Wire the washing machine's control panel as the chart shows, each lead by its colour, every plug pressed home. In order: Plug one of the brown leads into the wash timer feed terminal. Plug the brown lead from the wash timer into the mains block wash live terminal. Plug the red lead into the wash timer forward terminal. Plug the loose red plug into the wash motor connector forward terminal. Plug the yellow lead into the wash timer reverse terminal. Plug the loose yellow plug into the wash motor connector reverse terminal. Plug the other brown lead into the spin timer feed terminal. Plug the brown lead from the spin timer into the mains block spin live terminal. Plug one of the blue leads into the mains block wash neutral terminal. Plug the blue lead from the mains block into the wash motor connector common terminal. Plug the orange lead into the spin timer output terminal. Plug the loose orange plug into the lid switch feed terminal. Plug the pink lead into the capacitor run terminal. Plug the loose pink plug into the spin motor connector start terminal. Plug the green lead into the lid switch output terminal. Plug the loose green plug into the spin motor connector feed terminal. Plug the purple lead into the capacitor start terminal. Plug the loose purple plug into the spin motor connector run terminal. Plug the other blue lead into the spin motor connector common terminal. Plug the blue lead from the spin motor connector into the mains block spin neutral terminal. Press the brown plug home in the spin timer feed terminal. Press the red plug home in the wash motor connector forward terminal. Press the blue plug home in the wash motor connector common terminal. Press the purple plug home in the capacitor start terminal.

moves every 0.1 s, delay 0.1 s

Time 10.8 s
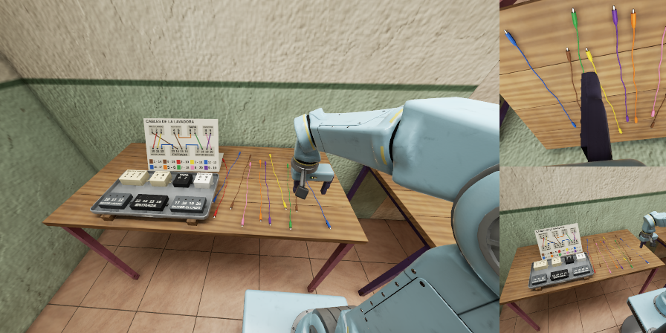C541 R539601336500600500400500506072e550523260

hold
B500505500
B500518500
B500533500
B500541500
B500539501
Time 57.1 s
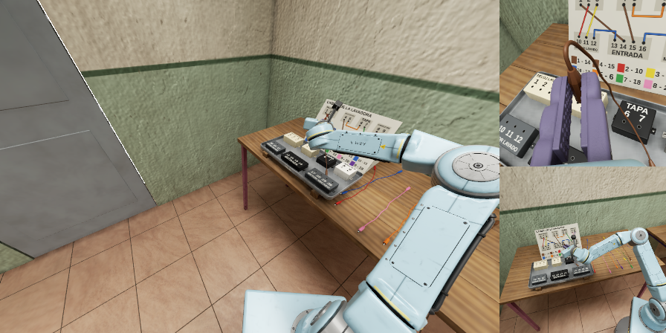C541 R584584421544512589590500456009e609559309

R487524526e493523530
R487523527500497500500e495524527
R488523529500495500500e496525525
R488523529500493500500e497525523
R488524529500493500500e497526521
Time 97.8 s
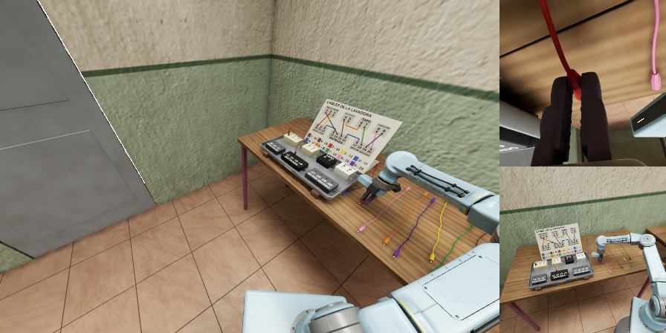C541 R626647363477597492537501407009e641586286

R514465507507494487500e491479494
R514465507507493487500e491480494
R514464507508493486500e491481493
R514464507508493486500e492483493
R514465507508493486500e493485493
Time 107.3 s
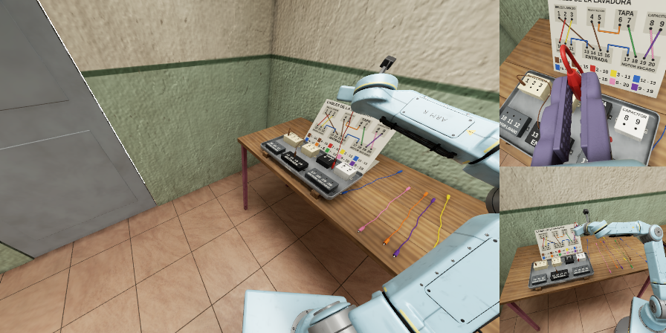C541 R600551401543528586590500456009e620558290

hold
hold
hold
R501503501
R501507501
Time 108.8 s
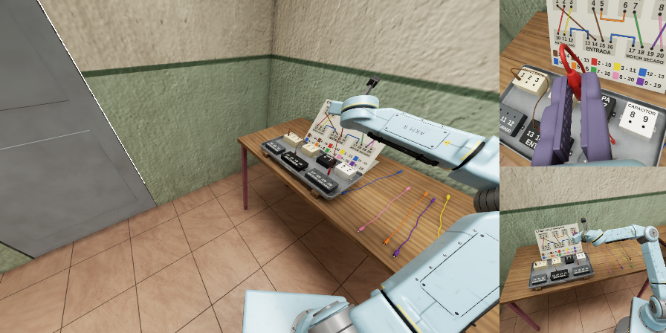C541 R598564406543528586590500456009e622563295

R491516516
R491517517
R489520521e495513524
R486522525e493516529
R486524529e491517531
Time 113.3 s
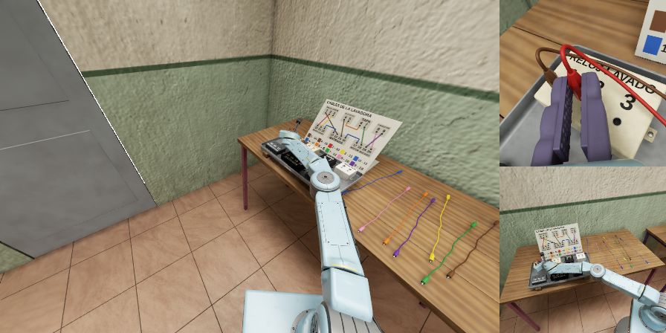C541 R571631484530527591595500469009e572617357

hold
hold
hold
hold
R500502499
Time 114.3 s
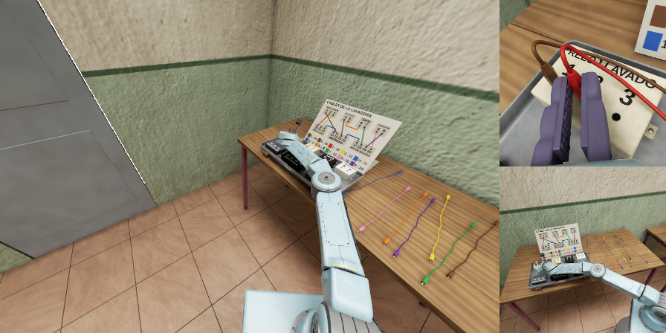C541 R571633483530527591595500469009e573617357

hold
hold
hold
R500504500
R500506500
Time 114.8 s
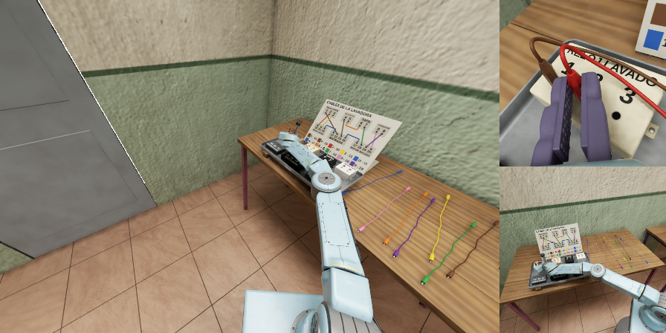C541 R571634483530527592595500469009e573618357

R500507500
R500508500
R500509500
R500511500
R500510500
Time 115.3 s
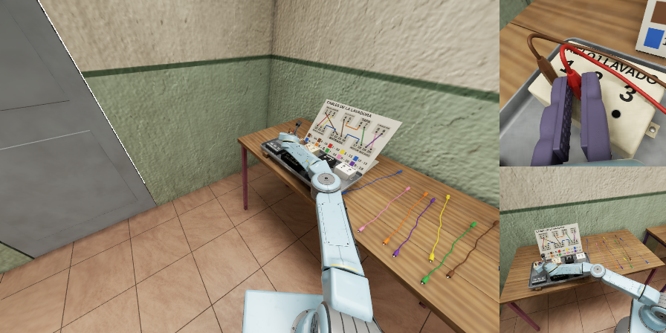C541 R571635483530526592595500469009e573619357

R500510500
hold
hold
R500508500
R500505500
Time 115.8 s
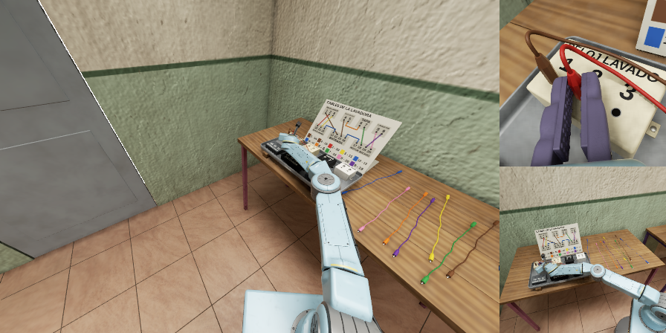C541 R571635483530525592595500469009e573619357

R500502500
R500500499
R500498499
R500496499
hold
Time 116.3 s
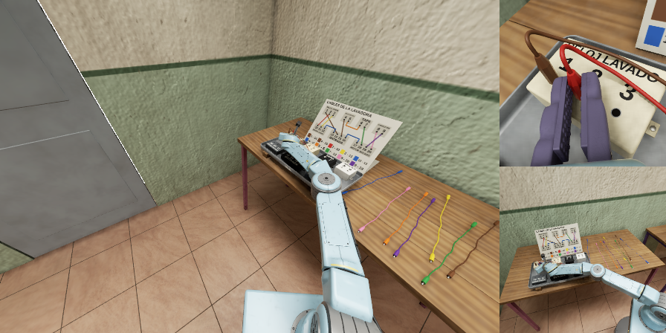C541 R571635483530527591595500469009e573619356

hold
R500497499500500500514
R500498499500500500508
R500500499
R502501499
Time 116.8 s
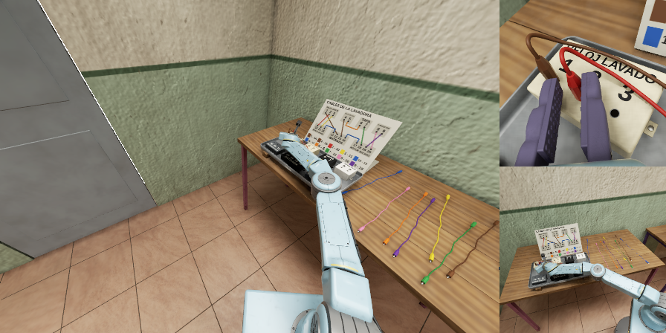C541 R571635483530528591595500469017e573618357

R501499496
R498497493
R496493488
R495489484e523492492
R495484480
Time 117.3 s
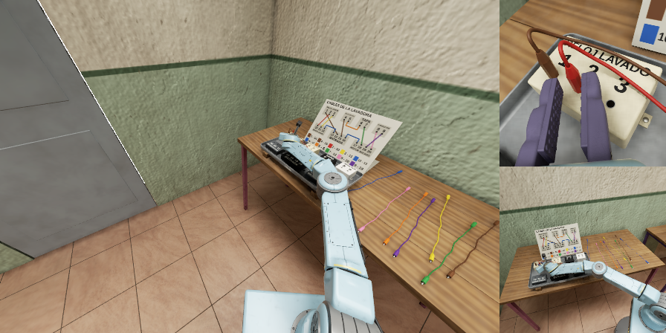C541 R570633480530527591595500469017e579616355

R494483481
R496487488
hold
hold
R500500500
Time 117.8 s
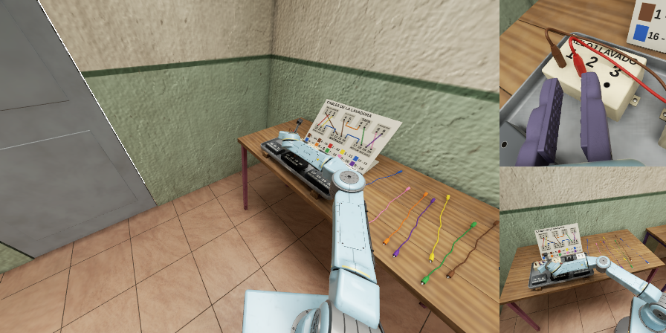C541 R568627472530527591595500469017e587611352

hold
Re498492499
R500500500e496484499
Re494481499
Re493481499
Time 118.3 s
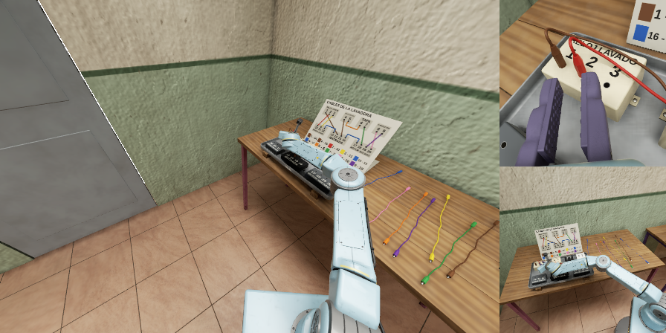C541 R568627472530527591595500469017e586608351

Re492482499
Re490482499
Re489483499
Re489484499
Re488484499
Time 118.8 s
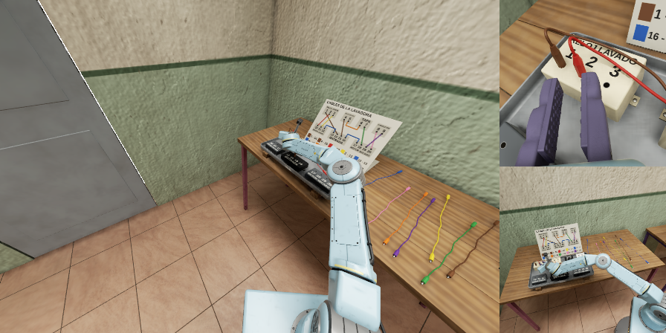C541 R568627472530527591595500469017e582598351

Re487486499
Re486487499
Re486487499
Re485488499
Re485489499
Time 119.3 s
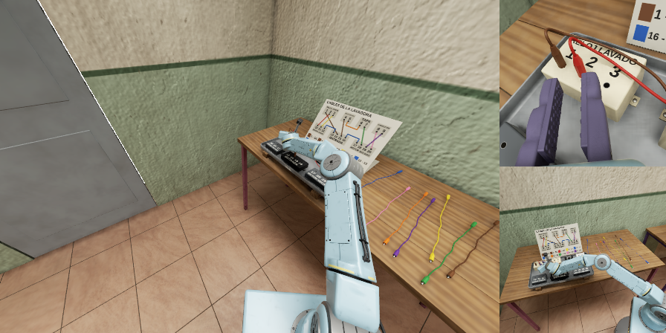C541 R568627472530527591595500469017e575590350

Re485490500
Re484491500
Re484493500
Re484493500
Re483494500
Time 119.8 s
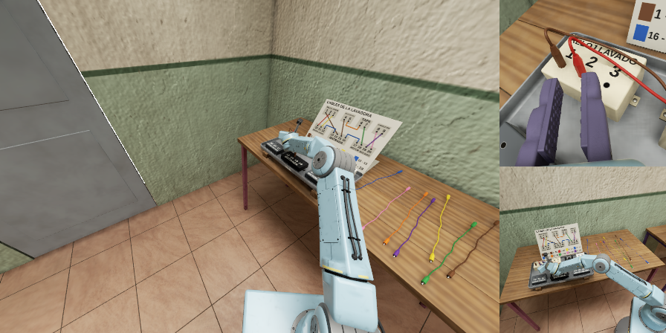C541 R568627472530527591595500469017e566585350

Re483495500
Re483496500
Re483497500
Re483498500
Re484498500
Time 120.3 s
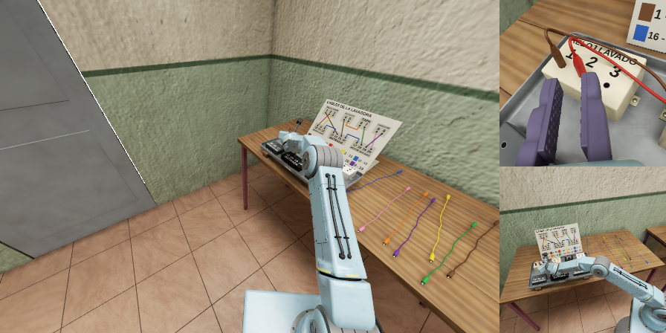C541 R568627472530527591595500469017e557583350

Re484499500
Re484500500
Re484501500
Re484502500
R500497498498499500503
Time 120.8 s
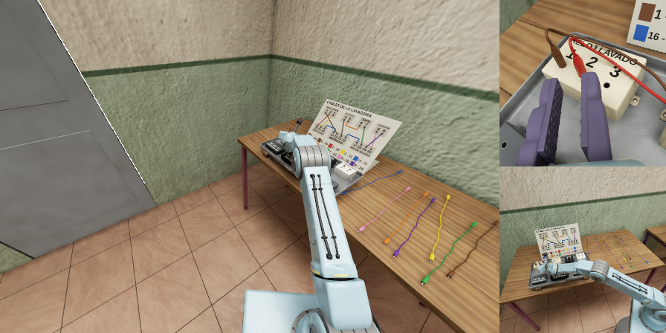C541 R568627472530527591595500469017e549583350

R500490496495497501500e489491495
R500482493493496502500e484486492
R499477490491494503500e479486491
R500475488489493503500e481487491
R502477485487493502500e489486491
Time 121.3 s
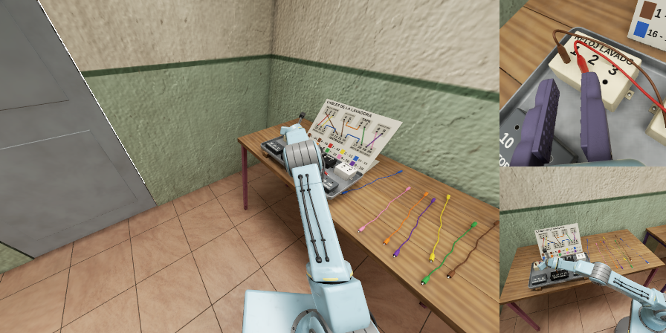C541 R568618469522539589597500476020e541578347

R506486481485493501500e499485492
R509494480484492501500
R511499479484491501500
R512501479484491501500
R512500478483491500500
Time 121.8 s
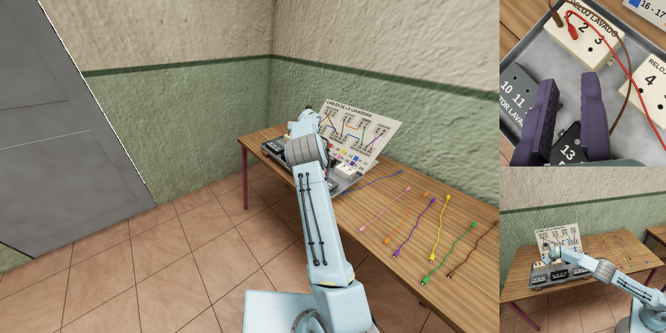C541 R572613459508563577600497492020e541570343

R511500479483491500500
R512500479484491500500
R513500479484492500500
R512500479484492500500
R512500478484491500500
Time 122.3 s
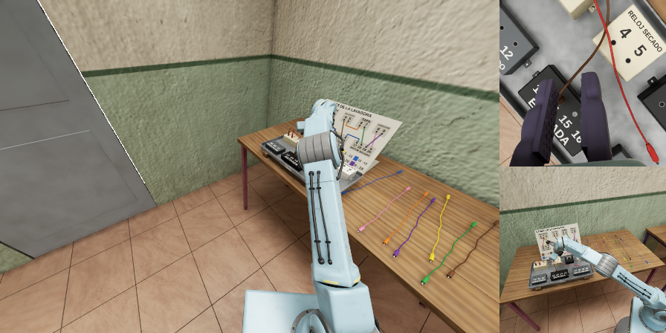C541 R578613447498583556600497508020e549569342

R513500478484491500500
R514505479484492499500
R515512480483492497500
R516517481483493496500
R516520482484493495500
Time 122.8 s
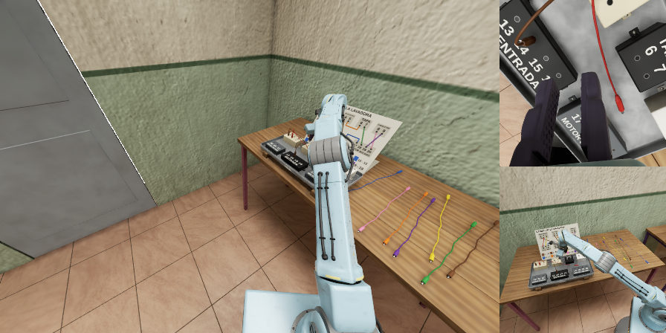C541 R586615435495596528597499524020e558573345

R516520483484493495500
R516519483484493495500
R517519483484493495500
R518519482483493494500
R518519483483493494500
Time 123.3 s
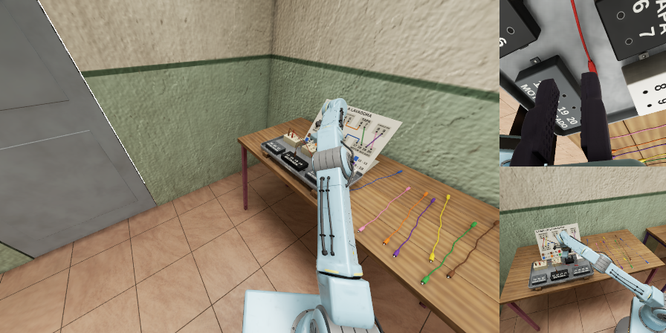C541 R595625425503600498593498536020e566585350

R517520483484493495500
R513523487489495497500
R508523491494497498500
R502518494
R501513497499499500500
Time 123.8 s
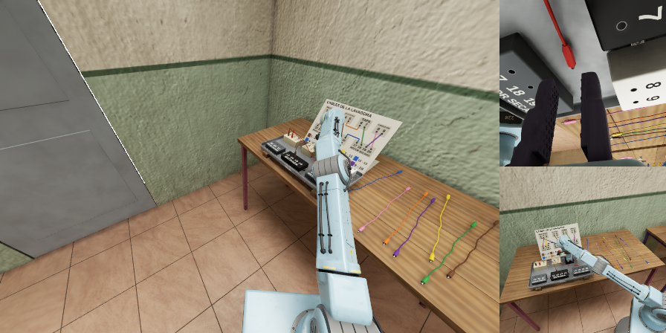C541 R602635419511597479590500545020e570596353

R501508499
hold
hold
hold
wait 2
Re499495500
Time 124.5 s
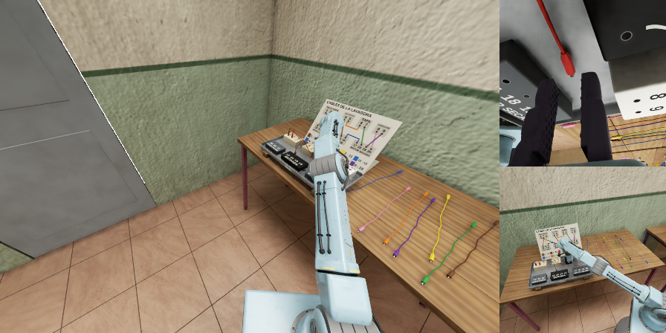C541 R602638418511597478589500545020e567595353

R500501500e497490501
Re496488501
Re496488502
Re496487502
Re496485502
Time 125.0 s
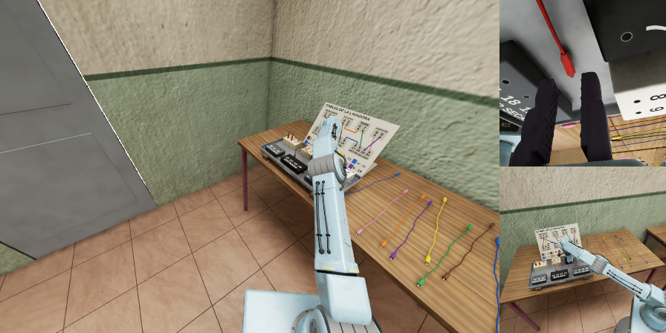C541 R602644418511597478589500545020e566596353

Re496485502
Re497486502
Re498487502
Re498488502
Re498488502
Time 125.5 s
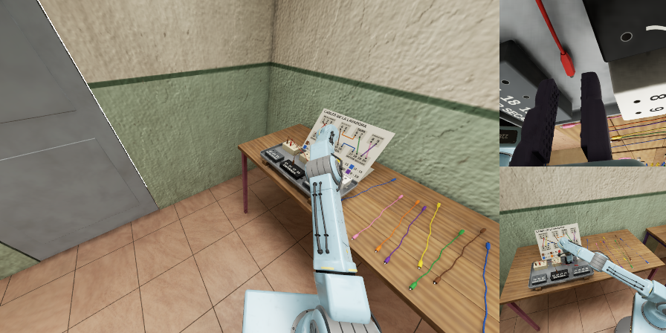C541 R602655418511597478589500545020e564598355

Re498488502
Re498489502
Re499490502
R500499500e499490502
Re499492502
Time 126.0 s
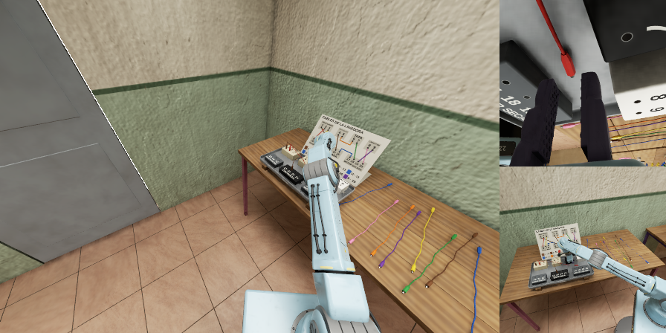C541 R602665418511597478589500545020e563602356

hold
Re500497500
hold
hold
hold
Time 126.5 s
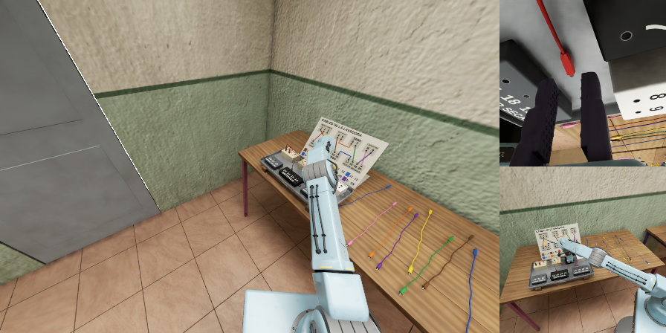C541 R602668418511597478589500545020e563603356

hold
R500503497501502500497
R500508493501503501500
R499513487502504501500
R500516485503505501500
R500514488502505501500
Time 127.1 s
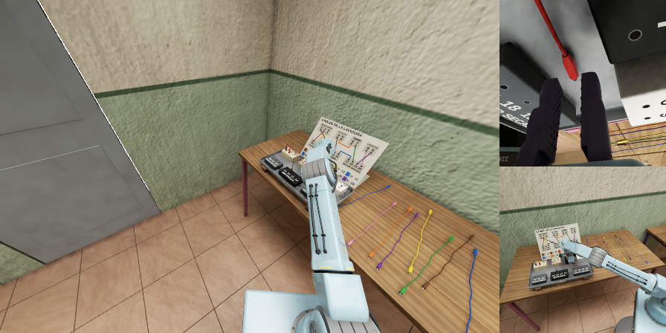C541 R602672415509597480591500541017e561600356

R500511493
R500509497
R500508499
R501507500
R500504500
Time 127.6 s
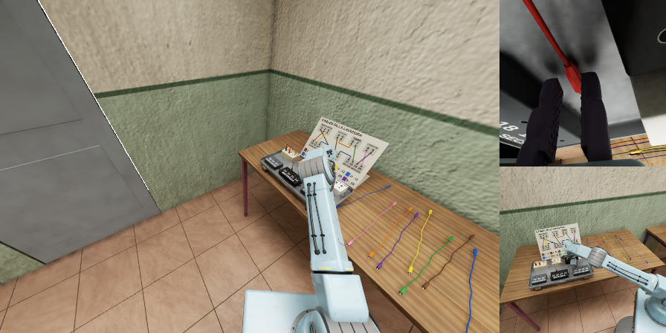C541 R602678412507598481593500537017e559599356

R500502500
hold
hold
hold
R498500499
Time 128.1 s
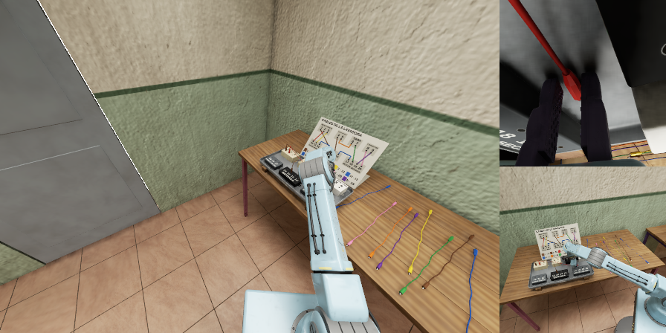C541 R602679412507598481593500537017e559600356

R497501499500500500483
hold
R500500500
hold
hold
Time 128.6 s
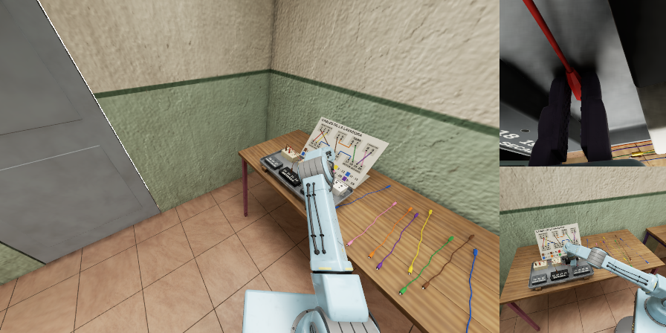C541 R601679411507598481593500537010e558600356

hold
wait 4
R500495500
R500490500
R500484500
R500480500
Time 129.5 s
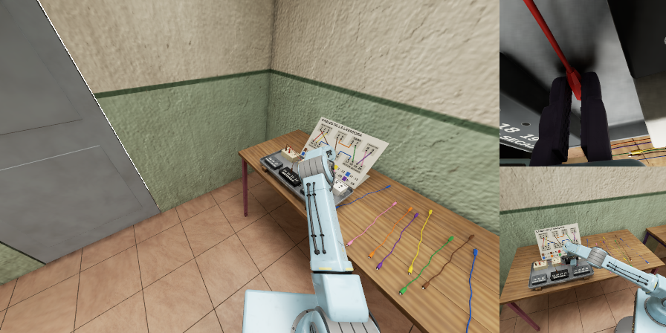C541 R601677411507598481593500537009e558598355

R499477501502501500500
R497478504504501501500
R491477510508503503500
R486478515513505504500
R484478518516505505500
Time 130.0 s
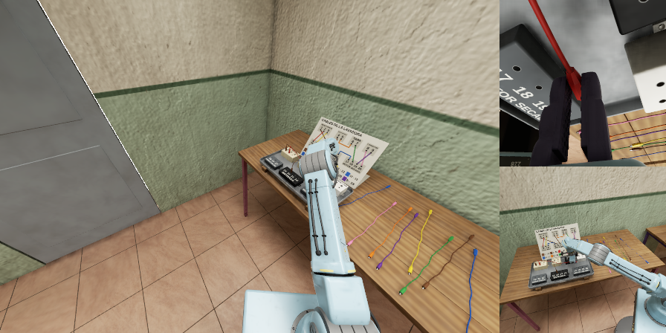C541 R599666413505599487594500535009e557590353

R483477518517505505500
R484477518517506505500
R485477517516505505500
R485477518516505505500
R484478518516506505500
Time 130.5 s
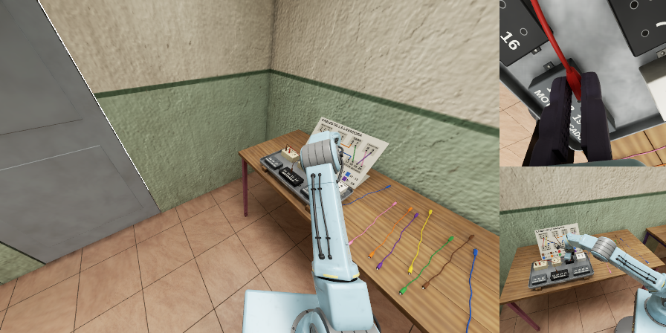C541 R591653423496598518597499525009e554577347

R479485521516507503500
R475494525516508501500
R472499528516509500500
R472499530516509499500
R473500529515509499500
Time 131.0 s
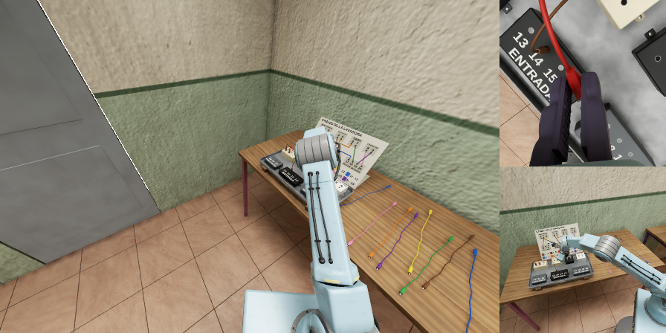C541 R579647435496588547599499511009e547571344

R473501529515509499500
R472501529516509499500
R472502530516509499500
R472501530516510499500
R472501529516510499500
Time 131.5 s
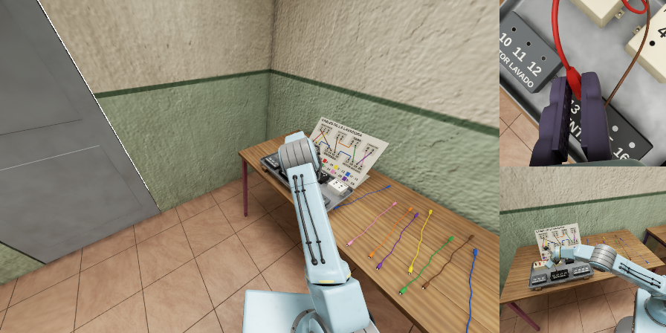C541 R564647451507572569600497493009e536576346

R472500528516509499500
R474501527515509499500
R480504521512507499500
R486507514509505498500
R494507510507505498500e482527504
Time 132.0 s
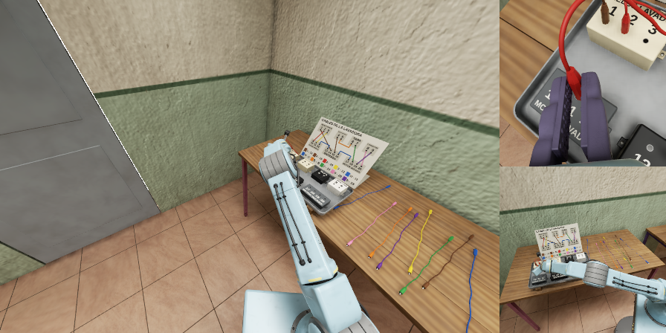C541 R551647465521551583597500475009e525589349

R492509510508505497500
R487513513510507496500
R489517515512510495500
R487520516512511495500
R489520514511510495500
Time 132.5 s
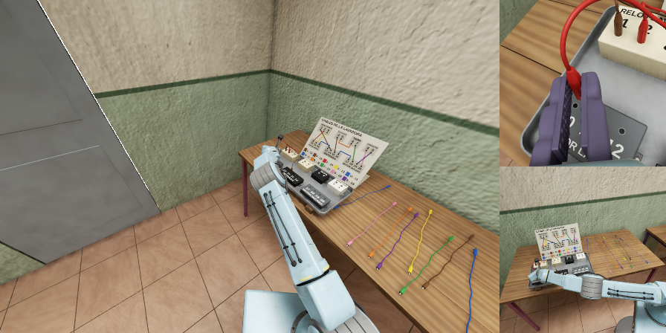C541 R545653471535534587593500463009e519605352

R493516508508506497500
R497513503
R499510500
R500511499
R499509500
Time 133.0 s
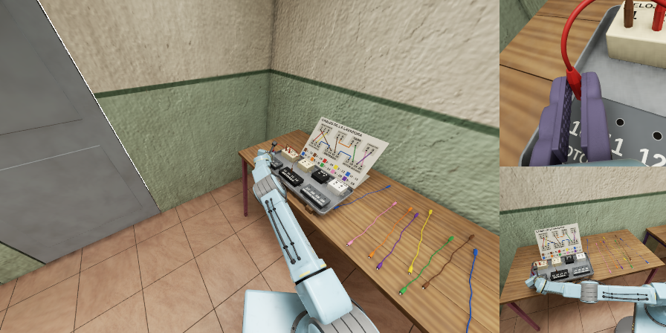C541 R542662475545523587589501454009e521621355

R500506500
hold
R500502500
hold
R500500500
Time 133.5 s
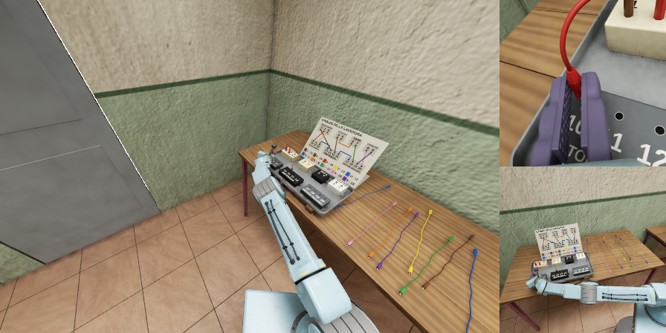C541 R542665475544523587589501454009e521623355

hold
R500502500
R500504500
R500506500
R500506501
R500506501
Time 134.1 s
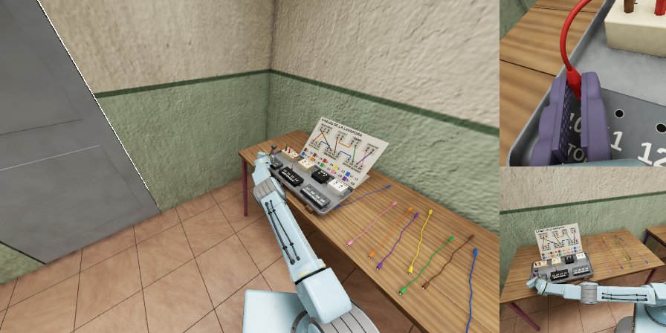C541 R542666475544523587589501454009e521624355

R501505500
R500505501
hold
hold
R500505501
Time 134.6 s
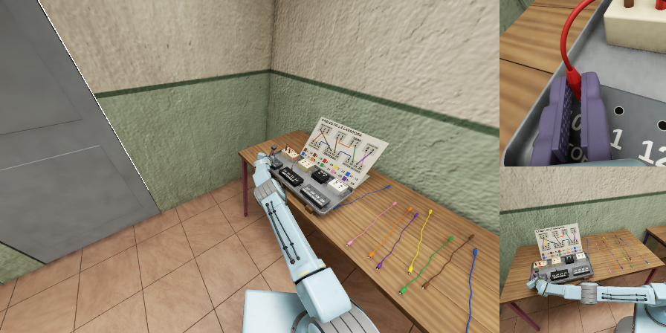C541 R542667475545523587589501454009e522626355

R500506501
R500507501
R500508501
R500509501
R500510500
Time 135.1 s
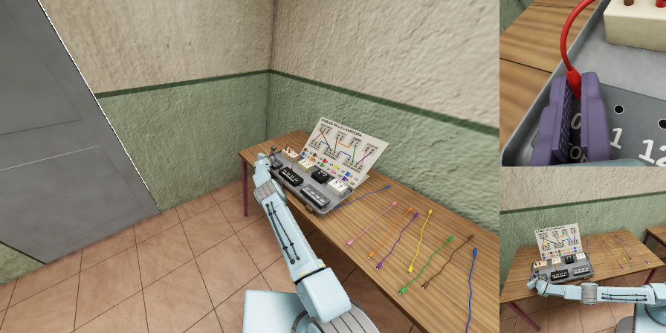C541 R542668475545522587589501454009e522627355

R500510500
R500511500
R500512500
hold
R500511500
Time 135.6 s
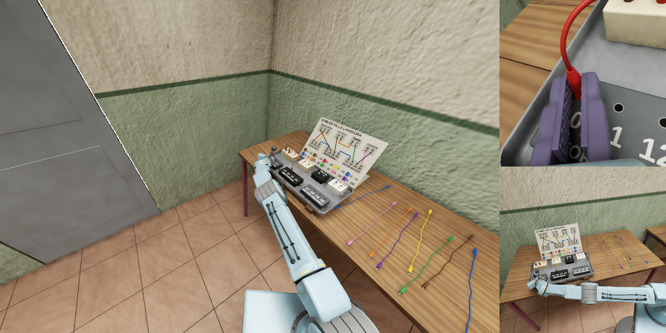C540 R542669475544523587589502454009e523627356

hold
hold
R500509500499501499500
R500508501498502500500
R500506501498503500500
R500504501498503501500
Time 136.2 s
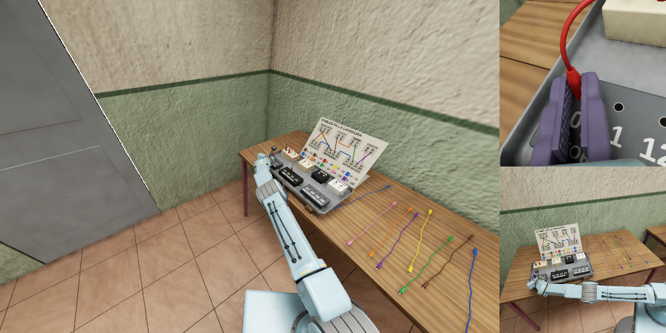C541 R542669475545525585588501453009e524627356

R500502500498502501500
R500501500497502501500
R500500500
hold
R500500500500500501500
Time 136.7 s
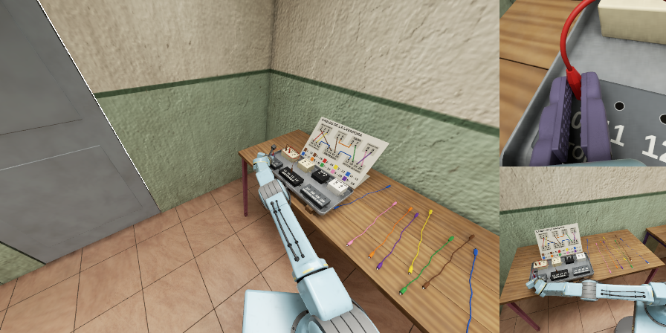C541 R543669475548528583586500450009e526628356

hold
hold
R500502500
R499503500
R500505500
R500507500
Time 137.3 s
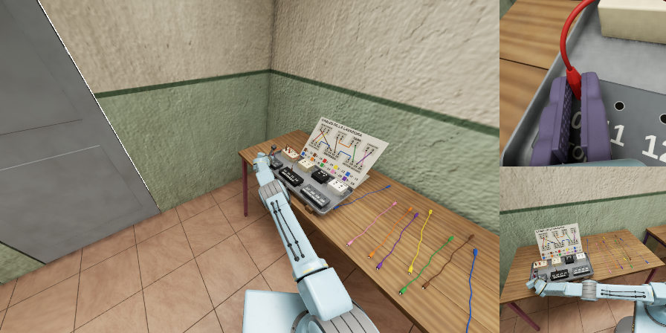C541 R542669475548528583586501450009e526628356

R500508501
R500510501
hold
hold
R500508501
